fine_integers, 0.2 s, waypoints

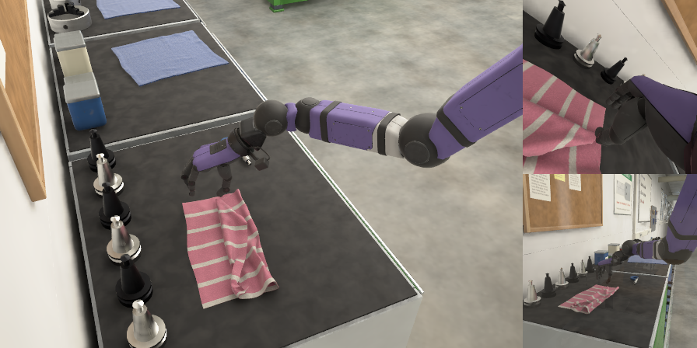R 580 -263 1006, 21 0 -98, 98 6 21, 49, tips 15 13 122, 21 76 123, 4 78 123, -13 78 120, -28 80 107. Base. Camera 478 558 1738, -3 -77 -64, -100 4 -1
57956,-26296,100577,20403,21677,2132,4891,1518,1339,12215,2104,7637,12296,369,7825,12315,-1274,7799,11956,-2804,8015,10666,0,0,0

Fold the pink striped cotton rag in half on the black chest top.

56018,-26499,100381,18948,23174,1844,2496,1508,2429,12228,2104,6437,12296,369,6525,12315,-1276,6429,11963,-2706,6738,10801,-58,-19,5
